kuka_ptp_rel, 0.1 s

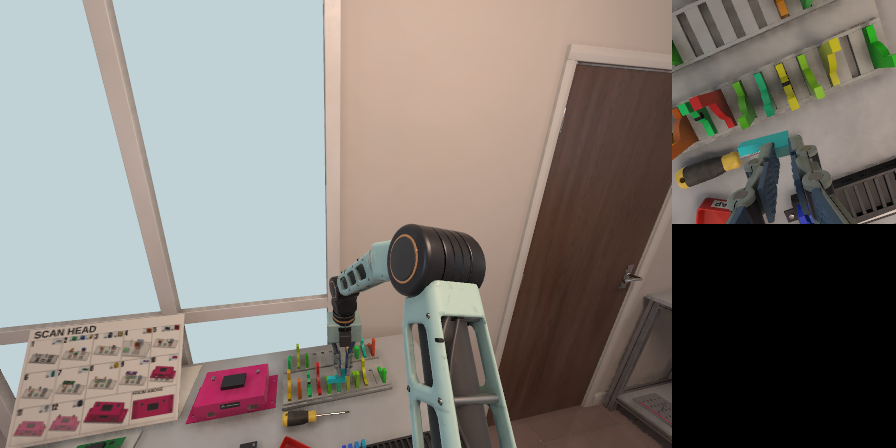R joints 18 34 22 100 -16 49 19, 535 -6 146, 0 0 -100, -12 -99 0, 13. Torso joints 454. Base. Camera 12 117 758, 94 -18 -28, -19 -98 0

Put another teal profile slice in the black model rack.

PTP_REL {A1 1.20, A2 -0.79, A3 0.99, A4 1.58, A5 -0.52, A6 -0.68, A7 -3.91}
GRIP(8.5)
